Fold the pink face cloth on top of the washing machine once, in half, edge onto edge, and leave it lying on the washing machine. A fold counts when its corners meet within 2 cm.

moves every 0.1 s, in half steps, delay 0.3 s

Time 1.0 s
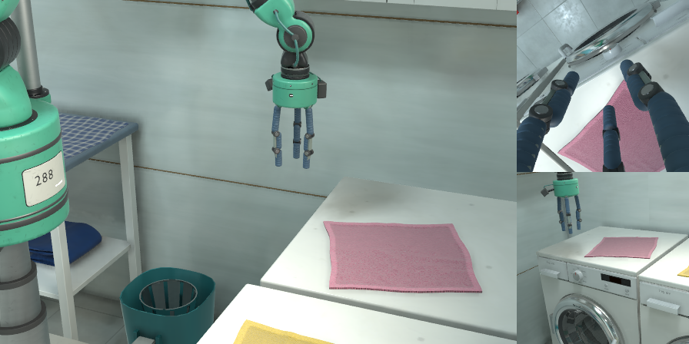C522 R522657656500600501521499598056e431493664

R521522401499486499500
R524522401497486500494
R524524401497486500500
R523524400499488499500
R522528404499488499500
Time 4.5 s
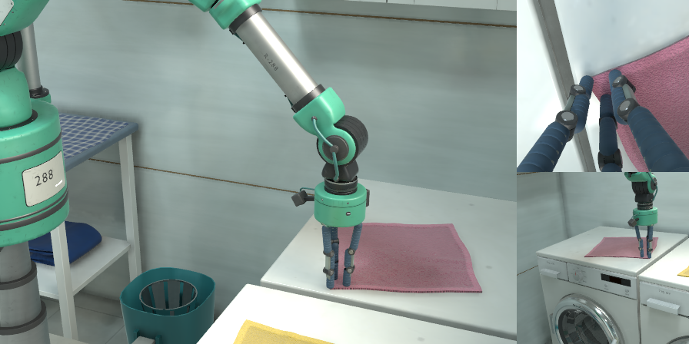C522 R540692583500600500480500598024e454532621

hold
R497504500500500500491
R497506500500500500490
R497506500500500500490
R497506500500500500490
R499504501500500500493
R499504501500500500493
R499502501
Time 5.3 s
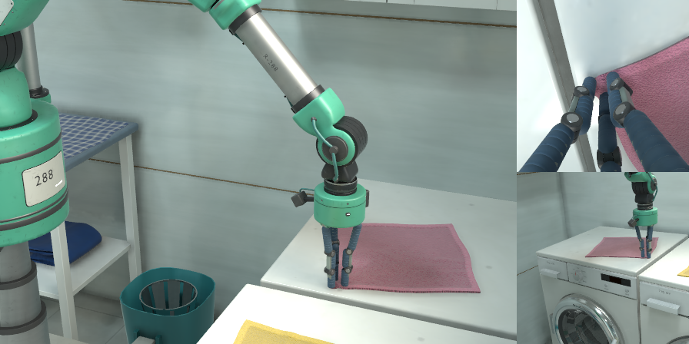C522 R539693583500600500480500598014e454532621

hold
hold
R502480507
R505458515
R511434526
R516422536
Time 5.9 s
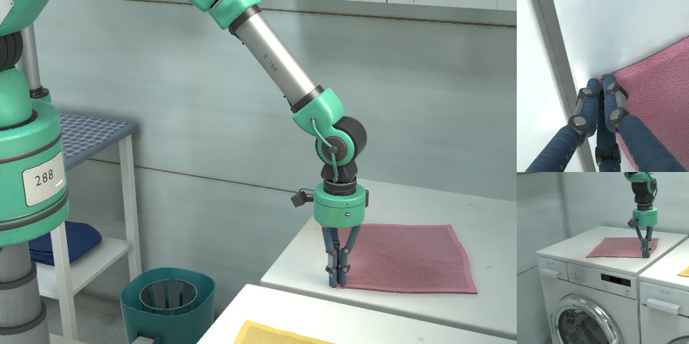C522 R539693583500600500480500598006e454532621

R530416556
R541418577
R555436595
R561456603
R563480607
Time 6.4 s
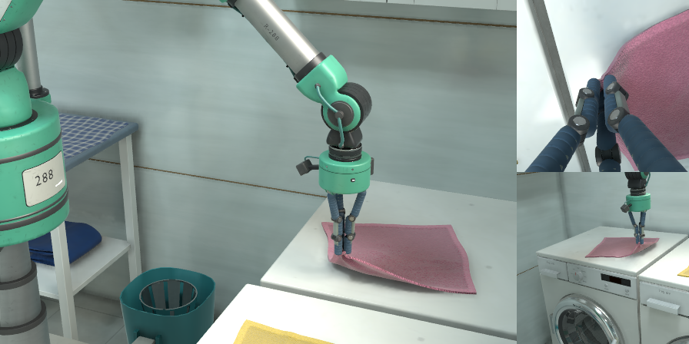C522 R543676591501600499480501598006e451521628

R559500611
R546518616
R526526617
R481524609
R439516593
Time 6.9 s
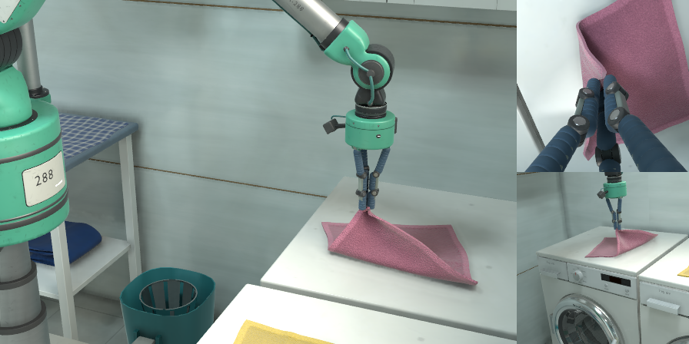C522 R559666619500600499480501598006e457520644

R414512560
R415516532
R447514509
R480502501
hold
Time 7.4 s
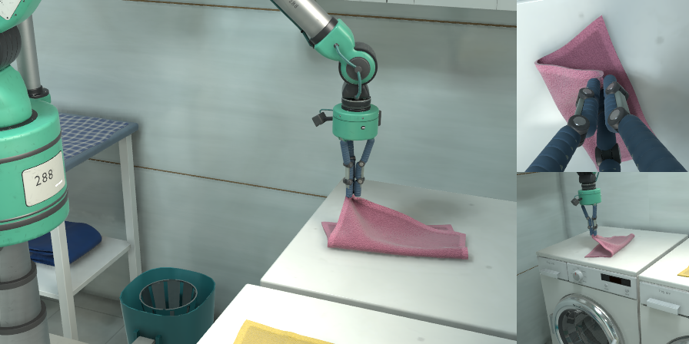C522 R552672645501600499480501598006e454516657

hold
R500500500501500501500
hold
hold
hold
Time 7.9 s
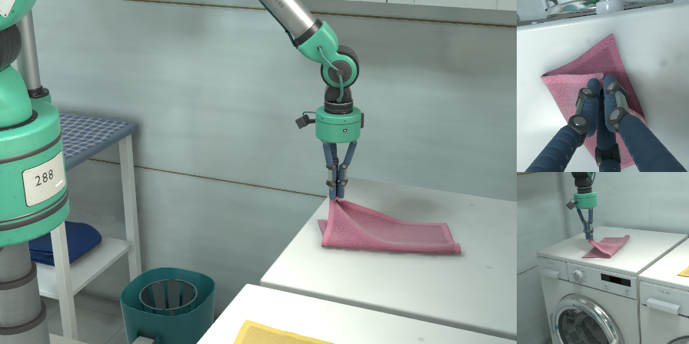C522 R545673647500600500480500598006e451513658

R492514506
R485530514
R478542518
R481546518
R484546515
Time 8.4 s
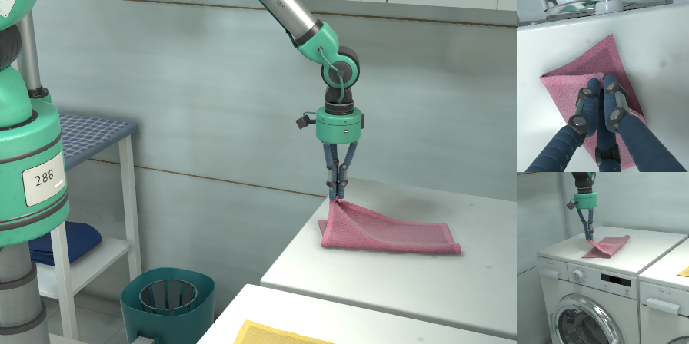C522 R545675647500600500480500598006e452514658

R491538510
R492528506
R495522503
R497512503
R499504501
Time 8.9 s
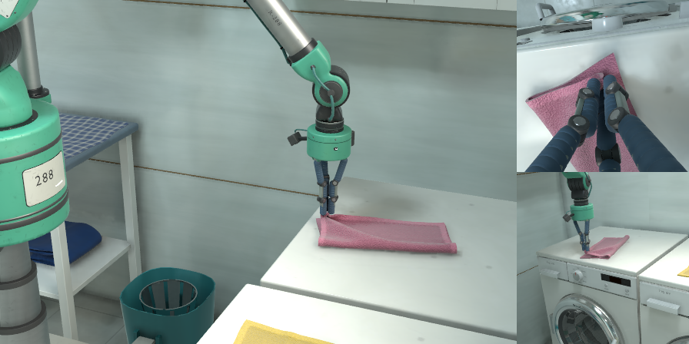C522 R540686651500600500480500598006e454519659

hold
hold
hold
hold
R500498500500500500518
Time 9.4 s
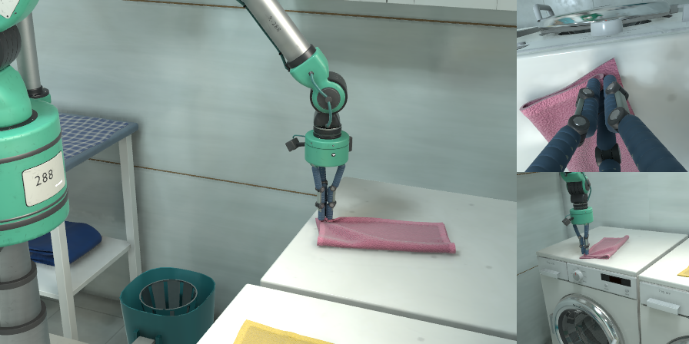C522 R540689652500600500480500598006e455520659

R500496500
R500494500
R500492500
R500486500
R500478500
R500472500
R500470500
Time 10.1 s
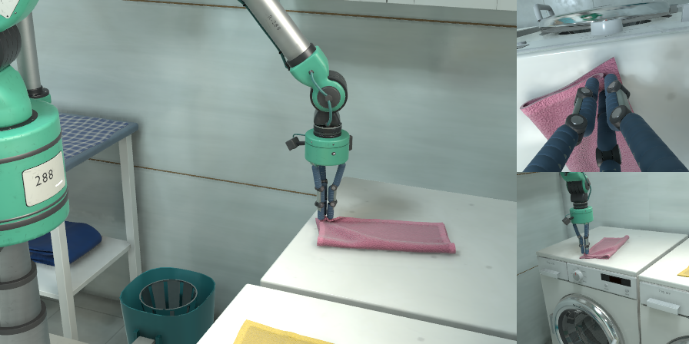C522 R540688652500600500480500598017e454520659

R500480500
hold
hold
hold
hold
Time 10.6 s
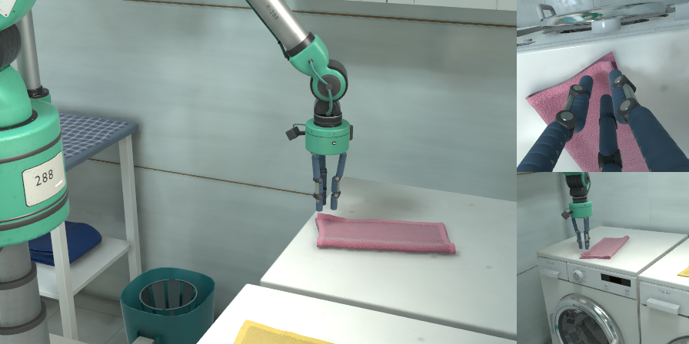C522 R540682652500600500480500598025e452516660

R493512493
R486524485
R488532492
R495534503
R498528511
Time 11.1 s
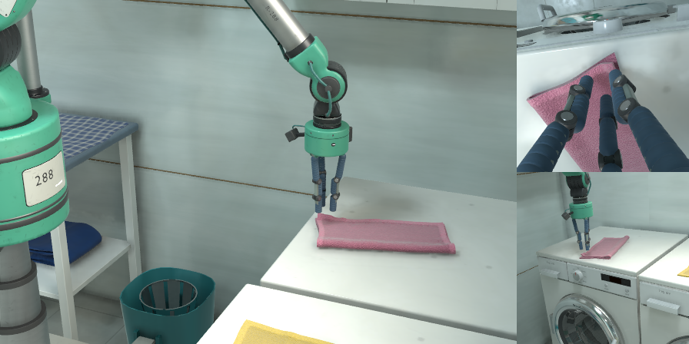C522 R539684651500600500480500598025e452516659

R498518511
R499508507
R499506501
R499504499
hold
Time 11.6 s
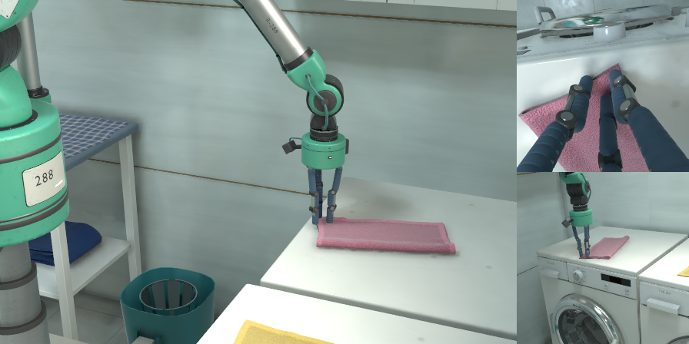C522 R537691652500600500480500598025e454520659

hold
R500502500
R500498500
R500482500
R500460500500500500506
R500436500
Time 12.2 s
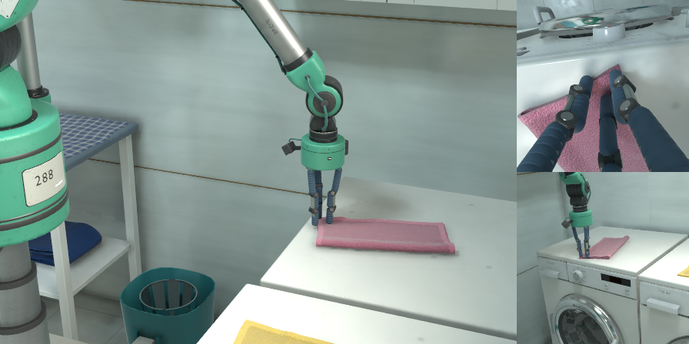C522 R537692652500600500480500598024e455521659

R500418500500500500515
R500408500
R500404500500500500510
R500410500
R500428500
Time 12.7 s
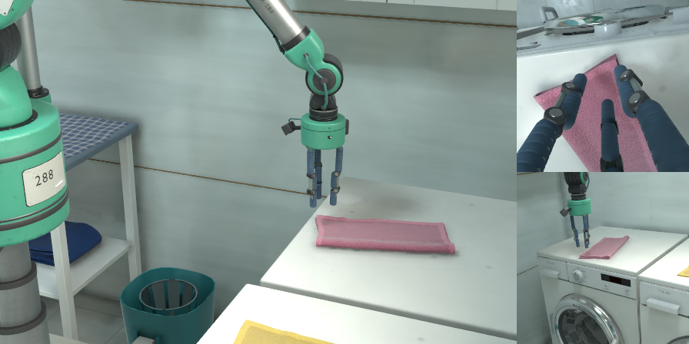C522 R537677652500600500480500598040e450512660

R500460500
hold
hold
hold
hold
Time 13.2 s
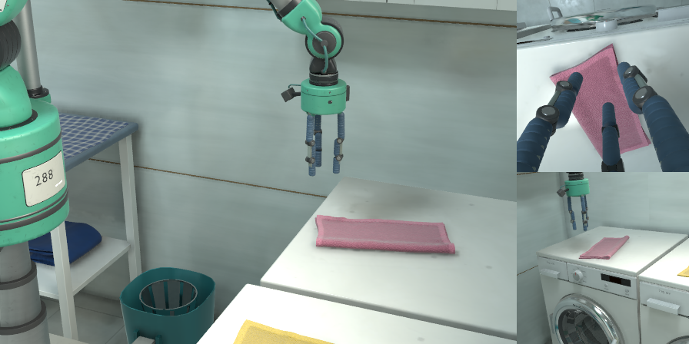C522 R537659652501600500480500598050e441501661

hold
hold
hold
hold
hold
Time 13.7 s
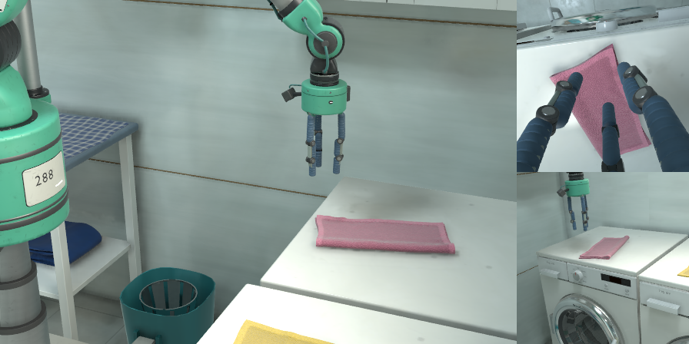C522 R537659652500600500480500598050e441501661

hold
hold
hold
hold
hold
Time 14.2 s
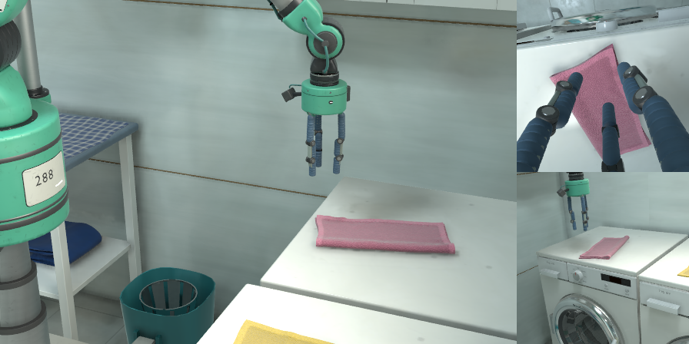C522 R537659652500600500480500598050e441501661

done
